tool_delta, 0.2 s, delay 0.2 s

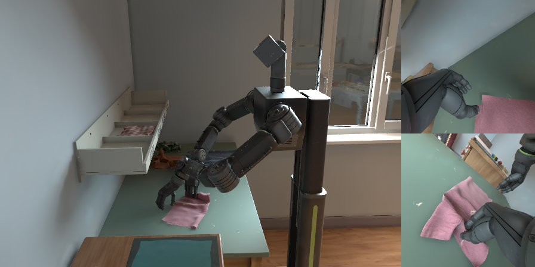R -49 848 1604, 0 100 0, -30 0 -95, 0, tips 12 29 106, 17 43 106, 2 41 107, -10 39 102, -24 40 92. L -170 786 1402, -1 100 0, 92 1 39, 35, tips 12 -15 104, 18 -63 105, 3 -63 105, -10 -64 103, -23 -66 92. Base. Camera 867, -1 31 95, 100 2 0

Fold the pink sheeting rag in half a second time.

R501494501500500500500t501507498i500502500m501503499r499507502l498507502 L499500500500500500501t500500500m500501500r500501500l500500500 B500500500
